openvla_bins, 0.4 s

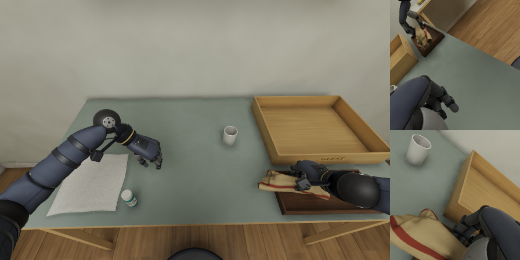R 350 180 581, -1 66 75, 7 -75 66, 26, tips 15 26 124, 21 68 126, 4 66 125, -13 63 122, -28 64 109. L -159 132 613, 0 66 75, -98 -16 15, 17, tips 15 -24 124, 15 -69 126, 6 -44 74, -10 -41 66, -21 -39 60. Base. Head 0 49. Camera 674, 0 -66 -75

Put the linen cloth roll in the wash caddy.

171 133 128 127 124 123 30 128 128 128 128 128 128 128 128 128 128 128 128 128 128 128 128 128 128 128 128 128 47 128 128 128 128 128 128 128 128 128 128 128 128 128 128 128 128 128 128 128 128
